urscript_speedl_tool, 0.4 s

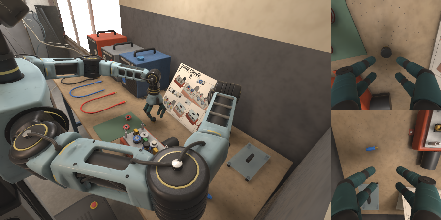R 182 454 414, -1 100 0, -67 -1 74, 40, tips 19 -28 131, 19 28 131, -19 28 131, -19 -28 131. L -23 576 741, 6 99 -12, 89 0 45, 40, tips 19 28 131, 19 -28 131, -19 -28 131, -19 28 131. Base. Camera 1456, 3 58 81, 100 -6 0

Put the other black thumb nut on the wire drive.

speedl(in_tool([0.000, 0.000, 0.000, 0.00, 0.00, 0.00]), a=5) # right
rq_move(163) # right
set_thumb([0.000, 0.000, 0.000]) # right
set_index([0.000, 0.000, 0.000]) # right
set_middle([0.000, 0.000, 0.000]) # right
set_ring([0.000, 0.000, 0.000]) # right
speedl(in_tool([0.010, 0.004, 0.050, 0.00, 0.00, 0.00]), a=5) # left
rq_move(164) # left
set_thumb([0.000, 0.000, 0.000]) # left
set_index([0.000, 0.000, 0.000]) # left
set_middle([0.000, 0.000, 0.000]) # left
set_ring([0.000, 0.000, 0.000]) # left
set_base([0.000, 0.000, 0.000])
